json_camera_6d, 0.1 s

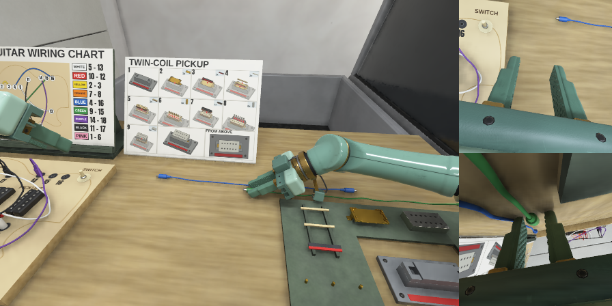R 62 91 572, -81 43 40, -10 57 -81, 22. L -296 -17 371, 13 33 93, 97 14 -19, 35. Base. Head -16 35. Camera 416, 0 -82 -57
{"right": {"position": [0.062, 0.091, 0.572], "rotation": [0.575, 0.699, 0.424, -0.096, 0.573, -0.814], "gripper": 0.022}, "left": {"position": [-0.296, -0.017, 0.371], "rotation": [0.192, -0.933, 0.304, 0.972, 0.138, -0.188], "gripper": 0.035}, "base": [0.000, 0.000, 0.000], "head": [-0.277, 0.611]}

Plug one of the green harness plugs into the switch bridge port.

{"right": {"position": [0.062, 0.091, 0.573], "rotation": [0.576, 0.699, 0.424, -0.096, 0.573, -0.814], "gripper": 0.000}, "left": {"position": [-0.296, -0.017, 0.372], "rotation": [0.192, -0.933, 0.304, 0.972, 0.138, -0.188], "gripper": 0.035}, "base": [0.000, 0.000, 0.000], "head": [-0.277, 0.611]}
